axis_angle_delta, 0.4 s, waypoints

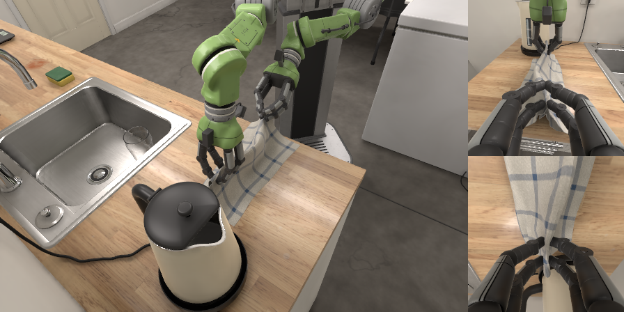R 687 -487 994, 16 -13 -98, 64 77 0, 0, tips 18 -7 147, 18 9 147, -18 8 149, -18 -8 148. L 519 -347 1005, 70 -58 -43, -64 -77 0, 0, tips 18 3 147, 18 -6 148, -18 -7 148, -18 8 148. Camera 1114 -477 1511, -67 4 -74, 15 98 -9

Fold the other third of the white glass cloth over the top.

right position: 0.3 0.2 1.1; gripper: 0.0; thumb: 0.0 1.5 -0.7; index: 0.0 -2.1 -1.0; middle: 0.0 -2.4 -1.3; ring: 0.0 2.3 -1.2
left position: 0.2 0.2 1.1; rotation: 0.79 -0.61 0.00 2.2; thumb: 0.0 -2.8 -1.8; index: 0.0 4.2 -3.0; middle: 0.0 4.1 -2.9; ring: 0.0 -4.2 -3.0
